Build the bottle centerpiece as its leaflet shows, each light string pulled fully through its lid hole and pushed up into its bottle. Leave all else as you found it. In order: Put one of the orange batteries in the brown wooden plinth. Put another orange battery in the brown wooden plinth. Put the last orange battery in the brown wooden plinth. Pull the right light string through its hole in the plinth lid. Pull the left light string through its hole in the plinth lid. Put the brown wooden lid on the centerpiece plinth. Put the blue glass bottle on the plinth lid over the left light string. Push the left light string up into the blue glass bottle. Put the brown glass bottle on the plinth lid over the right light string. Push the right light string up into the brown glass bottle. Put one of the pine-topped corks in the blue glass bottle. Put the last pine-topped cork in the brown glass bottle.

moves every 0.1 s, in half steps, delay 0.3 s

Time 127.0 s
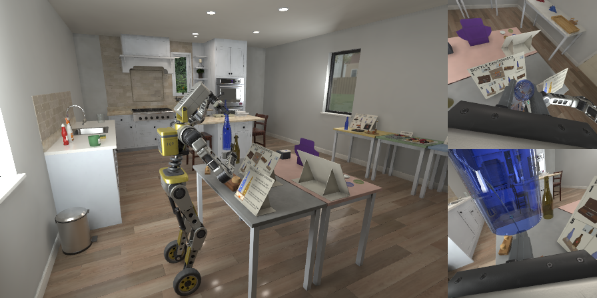C515 R503638716482520596598500518000e499636592 L508554710574564479473500404029e443570766

R500490500 L497498501502500501500
R500488500
R500486500
R500500500
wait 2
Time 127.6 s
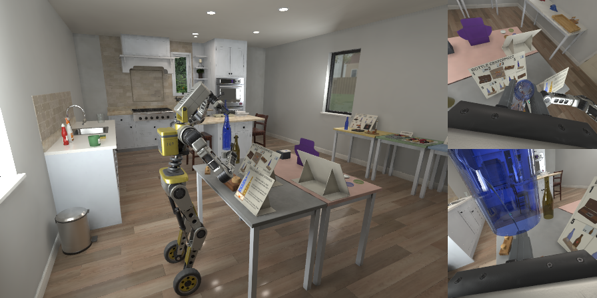C515 R503638715482520596598501519000e499636592 L508554710574565480473500404029e443569766

hold
hold
hold
R500502500 L498518499
R500506500500500500540 L498534499
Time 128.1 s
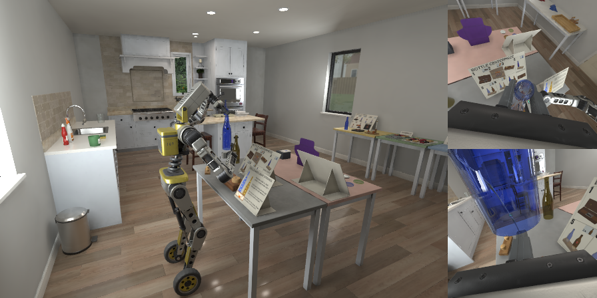C515 R503638716482520596598500519000e499636592 L508554710574565480473500404029e443569766

R498506499500500500540 L499524502
R498504499500500500540
R500502500500500500533
hold
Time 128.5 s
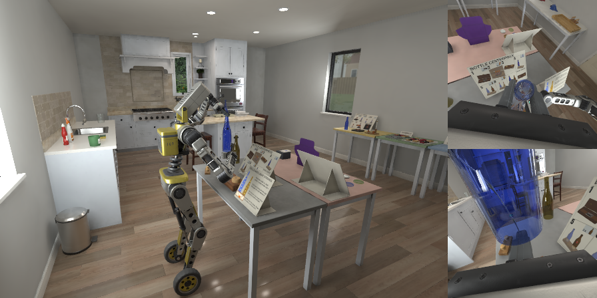C515 R503638716482519596598500519029e499636592 L508559710574564480473500404029e442573767

hold
hold
hold
hold
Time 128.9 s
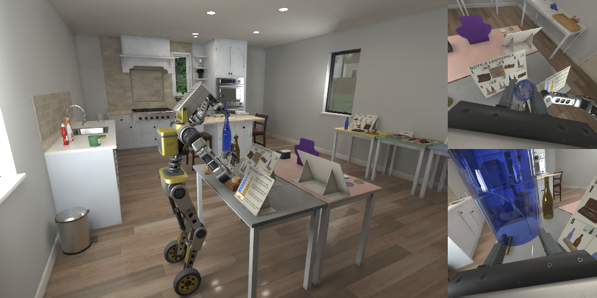C515 R503639716482519596598500519062e499636592 L508559710574565480473500404029e442573767

hold
R503500475500500500513
R509502449500500500523
R515504427
R518510416 L500502500
R516524424496500498500 L503516508
R510540441492500498500 L504534515
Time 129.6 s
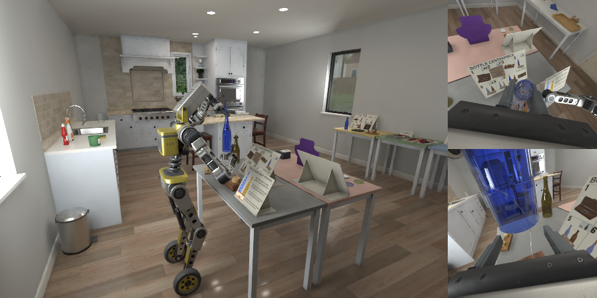C515 R505639706482520596598500518085e497635583 L508559710574564480473500404029e442573767

R511566450488500497500 L502548514
R509582453486500498500 L502556505
R506554469490500498500 L499560497
R502518490 L497562496
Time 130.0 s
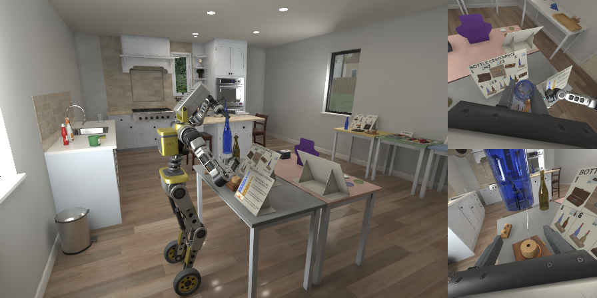C515 R508649691482525595598500518085e492634571 L509566712574564480473500404029e439578769

R500502500 L497564496
L496566494
L495566491
L495564491
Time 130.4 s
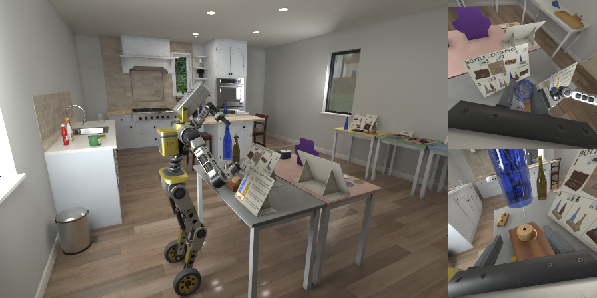C515 R509656687483529594598500518085e490634569 L509580712574564480473500404029e434587771

L495558496
L496548498
L498526499
L498506499
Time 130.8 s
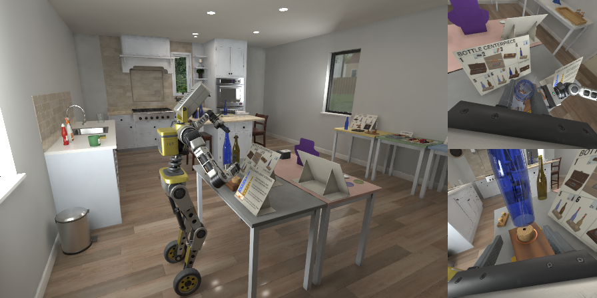C515 R509656687483530594598500518085e490634569 L508593710574564480473500404029e431593772

hold
hold
L498502499
L498506499499500497500
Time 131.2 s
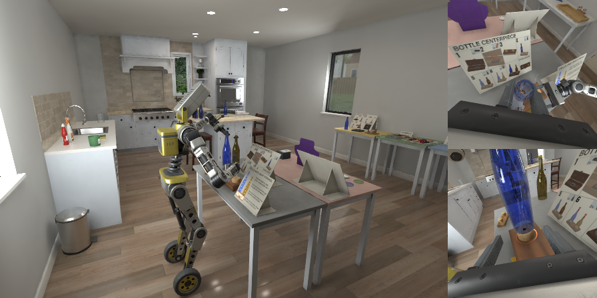C515 R509655687483530594598500518085e490634569 L508598710574565480473500404029e428596772

L499510502
L499510502
hold
hold
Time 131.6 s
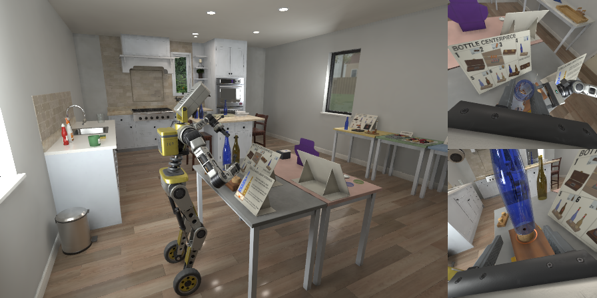C515 R509655687483529594598499518085e490634569 L508600710575563479473500404029e427597772

hold
L498500499
L498506499
L500510500
L499510502
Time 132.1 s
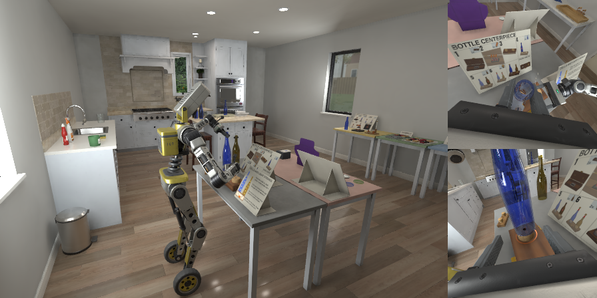C515 R509655687483529594598500518085e490634569 L508601710574564479473500404029e426597772

L499508502
L498508499
L498508499
L500510500
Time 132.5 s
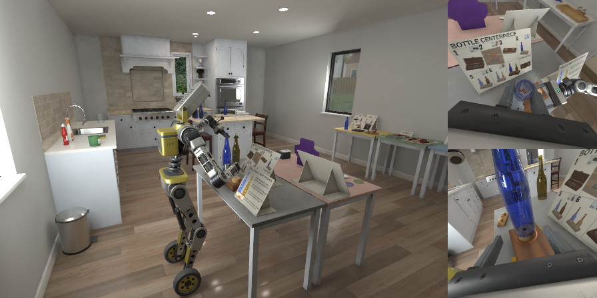C515 R509655687483529594598500518085e490634569 L508603710574564479473500404029e426598772

L500510500
L500508500
L500508500
L500508500
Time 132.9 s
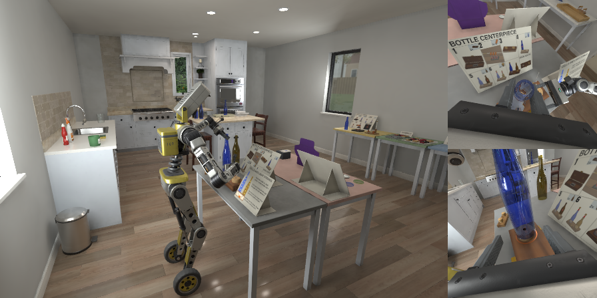C515 R509655687483529594598500518085e490634569 L508606710574564479473500404029e424600772

L498508499
L498508499
L500510500
L500510500
